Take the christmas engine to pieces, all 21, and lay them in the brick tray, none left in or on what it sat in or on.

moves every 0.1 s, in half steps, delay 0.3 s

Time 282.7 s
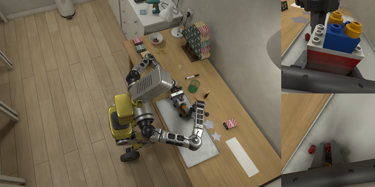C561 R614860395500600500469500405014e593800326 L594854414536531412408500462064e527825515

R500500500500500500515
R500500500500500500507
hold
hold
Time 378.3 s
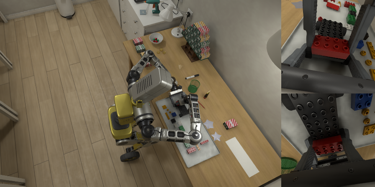C561 R591851423477593528408489462063e594799335 L592859420533546417407500463090e526817518

R502472498498500502500
hold
hold
hold
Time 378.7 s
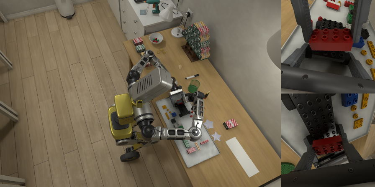C561 R592846423462590523411472463063e595800341 L592859421533546418407501463090e526817518

R507482484 L500500500500500500514
R516466465500500498500
R530464438502500496500
R539474416502500494500
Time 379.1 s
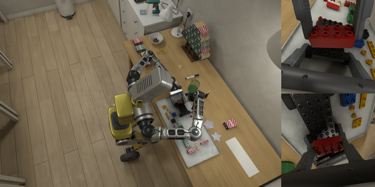C561 R592845423462590522411472463063e595799341 L592859421533546418407501463090e526817518

R544482401502500492500
R546486399503500490500e477488418 L500498500
R548488399503500490500 L500486500
R548490401503500490500 L500474498
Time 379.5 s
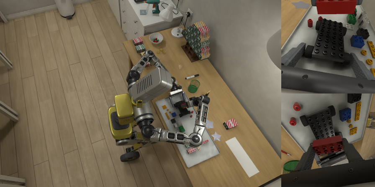C561 R599838408466591524410476463063e593797330 L592859421533546418407501463104e526817518

R546494401503500490500 L504468492500502500500
R544496401503500490500 L509466483500504500500
R546500399503500490500 L523462457500508500500
R548504399503500490500 L532464432502510500500e573474460
